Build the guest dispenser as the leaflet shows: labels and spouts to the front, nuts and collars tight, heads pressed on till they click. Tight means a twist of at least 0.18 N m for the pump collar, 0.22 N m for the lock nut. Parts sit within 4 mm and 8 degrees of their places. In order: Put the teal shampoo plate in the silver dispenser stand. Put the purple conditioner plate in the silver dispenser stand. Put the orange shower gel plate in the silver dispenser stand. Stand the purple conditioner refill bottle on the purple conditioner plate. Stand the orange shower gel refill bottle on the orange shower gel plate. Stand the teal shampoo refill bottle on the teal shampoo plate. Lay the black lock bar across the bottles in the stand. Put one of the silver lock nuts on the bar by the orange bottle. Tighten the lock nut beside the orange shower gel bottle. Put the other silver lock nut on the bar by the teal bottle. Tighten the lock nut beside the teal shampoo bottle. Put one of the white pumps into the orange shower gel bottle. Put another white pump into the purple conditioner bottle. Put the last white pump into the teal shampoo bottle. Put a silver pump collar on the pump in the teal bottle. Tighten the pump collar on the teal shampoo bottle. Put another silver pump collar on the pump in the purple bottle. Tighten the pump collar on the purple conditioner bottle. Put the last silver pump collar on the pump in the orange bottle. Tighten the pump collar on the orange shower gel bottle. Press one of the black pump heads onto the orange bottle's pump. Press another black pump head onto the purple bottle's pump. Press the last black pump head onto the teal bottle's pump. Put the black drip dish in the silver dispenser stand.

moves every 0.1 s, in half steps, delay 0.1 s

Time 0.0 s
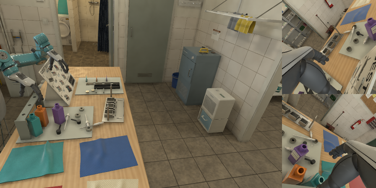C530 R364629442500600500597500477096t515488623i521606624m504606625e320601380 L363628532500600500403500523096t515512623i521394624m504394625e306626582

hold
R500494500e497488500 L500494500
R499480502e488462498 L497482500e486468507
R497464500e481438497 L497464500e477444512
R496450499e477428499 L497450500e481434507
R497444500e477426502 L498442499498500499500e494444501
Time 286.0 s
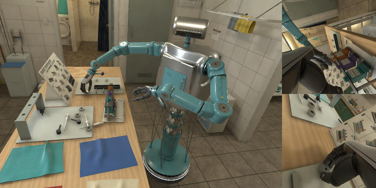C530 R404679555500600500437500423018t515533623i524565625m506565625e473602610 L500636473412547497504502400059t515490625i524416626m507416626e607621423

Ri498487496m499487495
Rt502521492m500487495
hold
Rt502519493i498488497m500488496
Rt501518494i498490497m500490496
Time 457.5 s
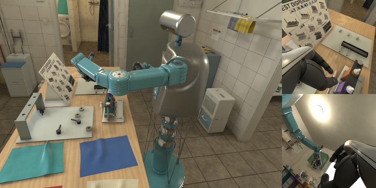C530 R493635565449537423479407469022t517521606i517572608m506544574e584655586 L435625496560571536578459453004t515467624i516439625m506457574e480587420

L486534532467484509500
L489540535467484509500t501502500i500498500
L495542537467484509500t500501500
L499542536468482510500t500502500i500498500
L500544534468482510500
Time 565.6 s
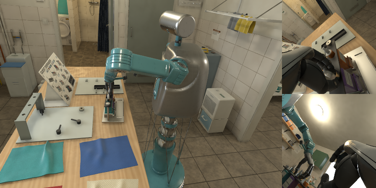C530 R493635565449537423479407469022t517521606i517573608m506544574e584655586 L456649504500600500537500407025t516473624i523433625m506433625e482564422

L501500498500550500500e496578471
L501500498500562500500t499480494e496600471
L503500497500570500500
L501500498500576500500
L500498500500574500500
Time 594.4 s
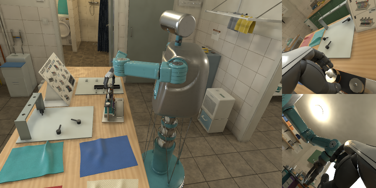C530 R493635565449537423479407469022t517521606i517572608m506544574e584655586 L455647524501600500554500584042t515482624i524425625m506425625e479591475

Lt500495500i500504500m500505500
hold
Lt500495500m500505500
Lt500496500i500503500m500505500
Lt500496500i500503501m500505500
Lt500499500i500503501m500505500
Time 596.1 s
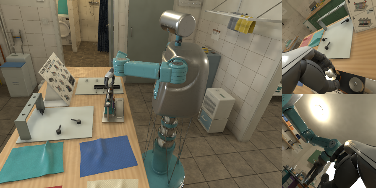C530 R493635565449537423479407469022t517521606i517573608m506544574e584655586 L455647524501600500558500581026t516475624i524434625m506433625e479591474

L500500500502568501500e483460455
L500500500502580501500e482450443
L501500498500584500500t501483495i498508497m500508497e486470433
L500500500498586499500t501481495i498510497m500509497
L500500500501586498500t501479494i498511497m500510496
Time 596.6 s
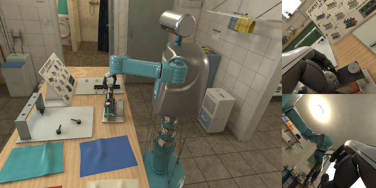C530 R493635565449537423479407469022t517521606i517573608m506544574e584655586 L455648524500600500596500528026t516475624i524434625m506433625e475583462

L501500498501584498500
L501500498501584498500
L500500500500586500500e502488429
L500500500500586500500e506486437
L500500500501584498500e508486444
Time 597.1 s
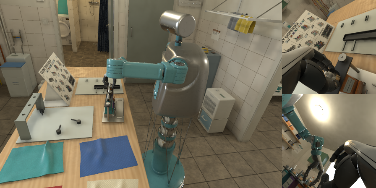C530 R493635565449537423479407469022t517521606i517572608m506544574e584655586 L455648524500600499588500452025t516474624i524434625m507433625e475581443

L501500498501584498500e508484460
L500502500501582498500
L498502499501574498500
L497502500501568498500
L498500499500568500500e498538499
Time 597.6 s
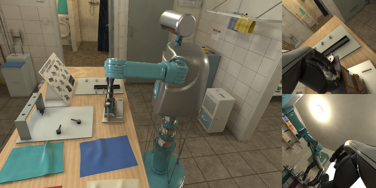C530 R493635565449537423479407469022t517521606i517573608m506544574e584654586 L455648524500600500534500406025t516474624i524434625m507434625e476577434

L500500500500570500500e496556505
L500500500500574500500e496556520
L500500500500580500500e495548540
L500500500500584500500e495536559
L502502501500586500500e497524576
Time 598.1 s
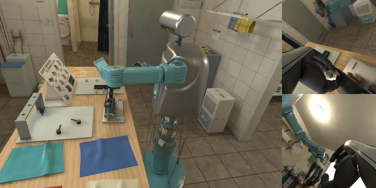C530 R493635565449537423479407469022t517521606i517573608m506544574e584655586 L455648524500600500468500405025t516474624i524435625m507434625e475589438

L500502500500588500500e499514588
L500500500500588500500e503504599
L500500500500576500500e509500596
L500500500499560502500
L500500500499538502500
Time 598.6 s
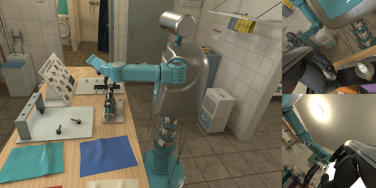C530 R493635565449537423479407469022t517521606i517573608m506544574e584655586 L455648524501600501413502451025t516474624i524435625m507434625e476593460

L500500500499518502500
Lt500482495i499508497m499508497
Lt499486496i499506498m499506498
hold
Lt500489498i500505499m500505499
Lt500496500i500502500m500502500
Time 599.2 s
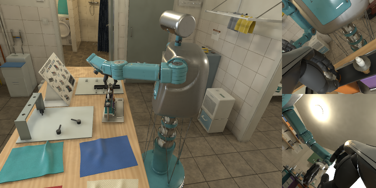C530 R493635565449537423479407469022t517521606i517572608m506544574e584655586 L455648524501600500407501462026t515475624i524434625m506433625e477592467

Lt501500500i500499500m501500500
Lt500501500m500499500
Lt500501500i500498500m500498500
Lt500502500i500498500m500497500
Lt500505500i500493500m500494500
Lt500506500i500493500m500494500
Lt500504500
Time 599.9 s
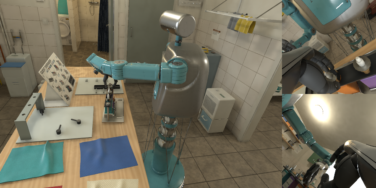C530 R493635565449537423479407469022t517521606i517573608m506544574e584655586 L455648524501600500407501462036t515479625i524429625m506428625e477592467

Lt500501500
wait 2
L500500500500498500500
L500500500500482500500
L500500500500460500500
L500500500499436502500e487498416
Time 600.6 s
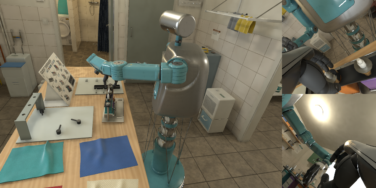C530 R493635565449537423479407469022t517521606i517573608m506544574e584655586 L455648524501600500411500454041t515482625i524425625m506425625e477592465

L500500500500418500500e491494399
L500500500500408500500e496490395
L500498497502406501500e503482406
L501500498503408500500e506470421
L500500500503410500500e507452445
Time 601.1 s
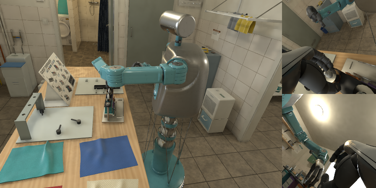C530 R493635565449537423479407469022t517521606i517573608m506544574e584655586 L455648524500600499468499405041t515482625i524425625m506425625e475590441

L500502500501420498500e503436471
L500498503502430501500e504430493
L503502500500434500500e503456500
L503498500501432498500e501496496
L501502498501430498500e498538496
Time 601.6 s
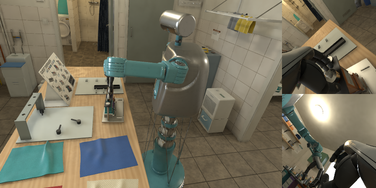C530 R494635565449537423479407469022t517521606i517573608m506544574e584654586 L455648524500600499535499406041t515482625i524425625m506425625e476576434

L496500502500424500500e496542507
L496500502502414501500e494528529
L499500502502408501500e493518549
L499498502499406502500e492512566
L499500502499406502500e494512579
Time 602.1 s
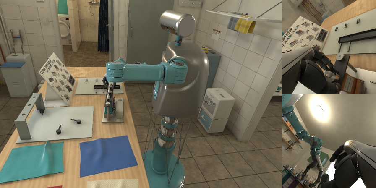C530 R493635565449537423479407469022t517521606i517573608m506544574e584655586 L455648524501600500589500455041t515482625i524425625m506425625e475583439

L499500502499406502500e499514585
L499500502498406499500e505506588
L500500500498406499500e509508589
L500500500497406500500e513512584
L501502498497406500500e517512579
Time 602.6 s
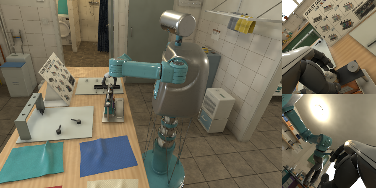C530 R494635565449537423479407469022t517521606i517573608m506544574e584654586 L454648524500600501593500538041t515482625i524425625m506425625e475586459

L501502498498414499500e519514568
L501500498498434499500
L501500498500456500500
L500500500499480502500
hold
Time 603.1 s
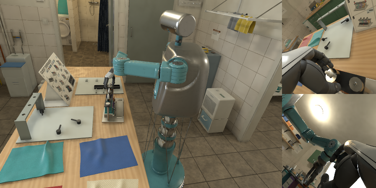C530 R493635565449537423479407469022t517521606i517573608m506544574e584654586 L455648524500600500555499584041t515482625i524425625m506425625e479590474

L500500500500500500500
hold
Lt500497500i500502500m500503500
Lt500494500i500505500m500505500
Lm500505500
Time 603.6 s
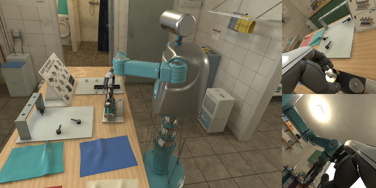C530 R493635565449537423479407469022t517521606i517573608m506544574e584654586 L455648524500600500554500584039t516480625i524426625m506426625e479590475

Lt500495500i500505500m501505500
Lt500495500i500505500m501505500
Lt500498500i500505500m500505500
Li500501500m500501500
Lt500490498i499503499m500503498
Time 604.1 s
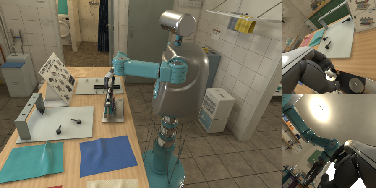C530 R493635565449537423479407469022t517521606i517573608m506544574e584654586 L455648524500600500554500584029t515476625i524433626m507433626e479590475

Lt501481495i499506498m500507497
Lt502476493i498510497m499510496
hold
Lt502478493i498512497m499512496
Li499512497
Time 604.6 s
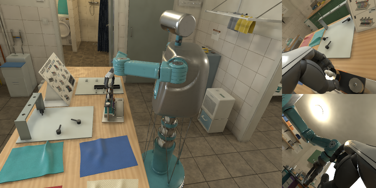C530 R493635565449537423479407469022t517521606i517573608m506544574e584654586 L455648524500600500554500584025t515473624i523432625m506433625e479590475

L500500500500512500500m500511496
L500500500500530500500
L500500500500552500500
L500500500500572500500e483476449
L500500500500582500500e482472438
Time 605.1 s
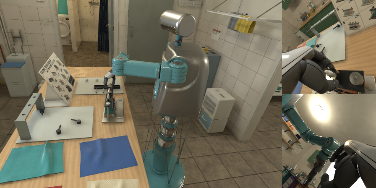C530 R494635565449537423479407469022t517521606i517573608m506544574e584654586 L455648524500600500575500566025t516473624i524433625m506433625e478589471

L500500500500586500500e485474430
L500500500501586498500e489478429
L501500498501584498500e493482424
L501500498501584498500e498486425
L500500500500584500500e501488428
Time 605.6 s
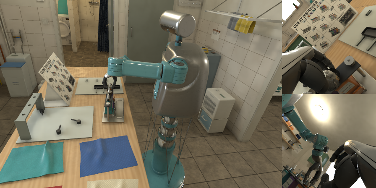C530 R493635565449537423479407469022t517521606i517573608m506544574e584655586 L455648524500600500600500494025t516473624i524433625m506433625e474582453

L500500500500586500500e504490430
L500500500501586498500e506490437
L501500498501586498500e507488448
L501502498500584497500e507484464
L501502498501580498500e505478481
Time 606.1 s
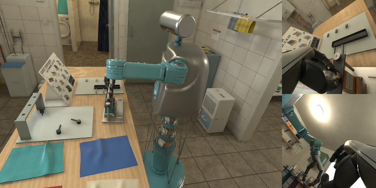C530 R493635565449537423479407469022t517521606i517573608m506544574e584655586 L455648524500600499566500425025t516473624i524433625m506434625e475579436

L500500500501572498500e503482497
L498500499500566500500
L499500502500566500500e498546499
L500500500500568500500e497576500
L501500498500574500500
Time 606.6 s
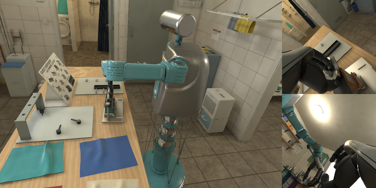C530 R494635565449537423479407469022t517521606i517573608m506544574e584654586 L455648524500600500509500400025t516473624i524433625m506434625e476580434

L501500498500582500500
L500500500500586500500
L500500500500586500500
L500500500500586500500e498506590
L500500500499586502500e505496600
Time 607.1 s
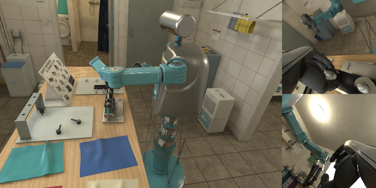C530 R493635565449537423479407469022t517521606i517573608m506544574e584655586 L455648523501600500439501421025t516473624i524433625m506434625e475593445

L500500500500576503500e510494594
L500500500500558500500e513496578
L501500498499536502500e509496552
L500500500499516502500e505496522
hold
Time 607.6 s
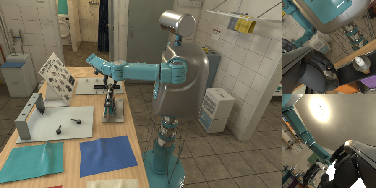C530 R493635565449537423479407469022t517521606i517573608m506544574e584655586 L455648524501600501408501462025t516473624i524433625m506434625e477593466

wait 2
Lt500485496i498509498m500507498
Lt500496499i500503499m500502499
Lt500501500i500499500m500499500
Lt500501500i500499500m500499500
Lt500501500i500498500m500498500
Lt500502500i500497500m500497500
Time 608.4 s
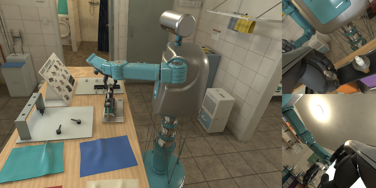C530 R493635565449537423479407469022t517521606i517572608m506544574e584655586 L455648524500600500407501462029t516476624i524431626m506432625e477592467

Lt500506500i500494500m500493500
Lt500507500m500493500
Lt500505500
Lt500502500
L500500500500496500500
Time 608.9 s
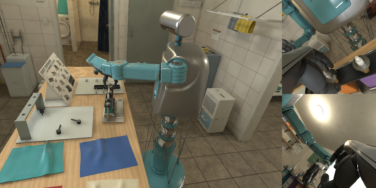C530 R493635565449537423479407469022t517521606i517573608m506544574e584655586 L455648524500600500407501462042t515482624i524425626m506425625e477592467

L501500498500478500500
L501502498500456500500
L500502497500430500500
L500502500500412500500e492498394
L502498501500402500500e499486395
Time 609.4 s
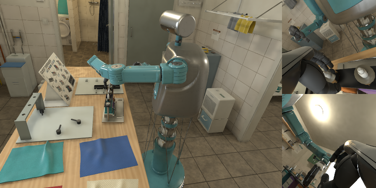C530 R493635565449537423479407469022t517521606i517573608m506544574e584655586 L455649523500600500429500430042t515482624i524425626m506424625e475594455

L503498500500402500500e503476409
L502498501503410500500e505468429
L502500501503416500500e506450453
L500500500503424500500e504436477
L502500501501430498500e502444491
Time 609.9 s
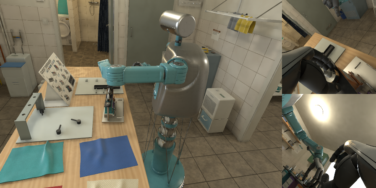C530 R493635565449537423479407469022t517521606i517573608m506544574e584655586 L455649524500600499503499400042t515482624i524425626m506424625e476586434

L503502500500434497500e501484496
L502500501500426500500e501530493
L497500500500414500500e499544504
L496500502502406501500
L496498502500402503500
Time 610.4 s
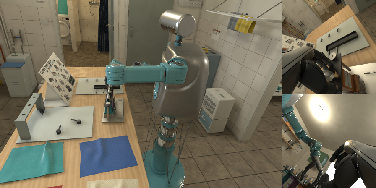C530 R493635565449537423479407469022t517521606i517573608m506544574e584655586 L455649523501600499566499425042t515482624i524425626m506424625e476584433

L497500500499410502500
L499500502500430500500e493508555
L499500502500454500500
L500500500
hold
